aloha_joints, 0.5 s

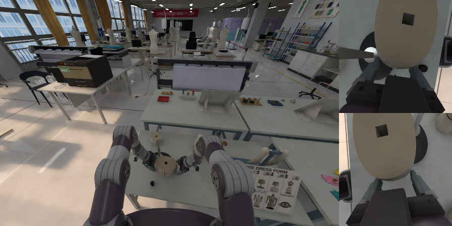R joints -5 50 48 69 -90 -30 12, 461 -46 98, 15 51 -85, 99 -11 10, 79. L joints 5 67 9 90 -113 -28 13, 479 127 107, 6 -44 -90, -99 11 -11, 83. Torso joints 777. Base. Camera 31 3 966, 79 2 -62, 3 -100 0
[0.086, 1.175, 0.159, 1.575, -1.973, -0.497, 0.234, 0.88, -0.081, 0.873, 0.838, 1.212, -1.567, -0.515, 0.218, 0.84, 0.777, 0.000, 0.000, 0.000]

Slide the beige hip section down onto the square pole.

[0.091, 1.133, 0.130, 1.619, -2.053, -0.565, 0.342, 0.83, -0.095, 0.822, 0.758, 1.314, -1.682, -0.533, 0.345, 0.81, 0.777, 0.000, 0.000, 0.000]
